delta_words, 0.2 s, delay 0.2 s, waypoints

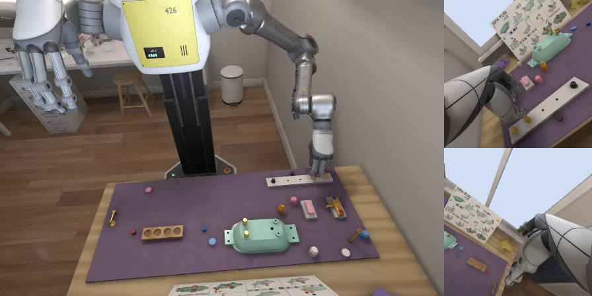R -276 212 375, 0 100 0, 6 0 -100, 104, tips 9 -10 133, 25 112 135, 7 113 135, -11 113 131. L 300 675 532, -1 100 -9, 6 9 99, 32, tips 15 -26 134, 26 -75 135, 7 -75 135, -11 -44 71. Base. Camera 780, -4 72 69, 100 5 0

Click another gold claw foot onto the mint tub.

R right 0 tipaway 0 L right 24 down 35 away 18 ccw 7 open 1t500500500m500500500r500500500 B500500500
